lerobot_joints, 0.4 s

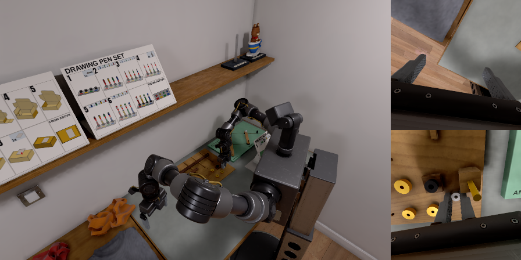R joints 90 35 -118 117 -65 -13 0, 429 -248 23, 0 0 -100, -20 -98 0, 17. L joints -21 139 21 108 -65 39 135, 447 448 360, 0 0 -100, 0 -100 0, 110. Torso joints 721. Base. Camera 7 826 1201, 42 -69 -59, -87 -49 -4
{"right_j1.pos": 89.9, "right_j2.pos": 35.2, "right_j3.pos": -117.9, "right_j4.pos": 116.9, "right_j5.pos": -64.5, "right_j6.pos": -12.6, "right_j7.pos": 0.2, "right_grip.pos": 15, "left_j1.pos": -21.4, "left_j2.pos": 138.5, "left_j3.pos": 20.7, "left_j4.pos": 107.8, "left_j5.pos": -65.0, "left_j6.pos": 38.9, "left_j7.pos": 135.1, "left_grip.pos": 100, "t1.pos": 720.7, "forward.pos": 0.0, "left.pos": 0.0, "turn_left.pos": 0.0}

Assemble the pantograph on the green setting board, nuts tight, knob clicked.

{"right_j1.pos": 91.2, "right_j2.pos": 35.5, "right_j3.pos": -117.5, "right_j4.pos": 118.0, "right_j5.pos": -65.4, "right_j6.pos": -11.6, "right_j7.pos": 1.1, "right_grip.pos": 0, "left_j1.pos": -21.3, "left_j2.pos": 138.5, "left_j3.pos": 20.7, "left_j4.pos": 107.8, "left_j5.pos": -65.0, "left_j6.pos": 38.8, "left_j7.pos": 135.1, "left_grip.pos": 100, "t1.pos": 720.7, "forward.pos": -0.1, "left.pos": 0.0, "turn_left.pos": 0.0}
